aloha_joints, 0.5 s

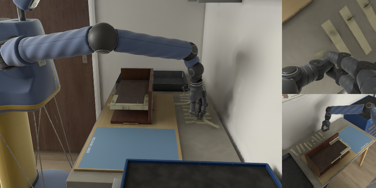R joints 104 23 -118 64 -61 23 86, 1031 -181 72, 14 18 -97, 63 74 23, 0, tips 0 -6 175, 15 3 178, -15 3 178. Torso joints 609. Base. Camera 815 -1462 649, -6 94 -34, 100 7 0
[1.819, 0.405, -2.065, 1.121, -1.061, 0.402, 1.506, 0.00, 0.000, -0.006, 0.175, 0.015, 0.003, 0.178, -0.015, 0.003, 0.178, 0.609, 0.000, 0.000, 0.000]

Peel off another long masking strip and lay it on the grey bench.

[1.780, 0.378, -2.080, 1.080, -1.128, 0.484, 1.477, 0.00, 0.000, 0.000, 0.172, 0.015, -0.002, 0.175, -0.015, -0.003, 0.175, 0.609, 0.000, 0.000, 0.000]
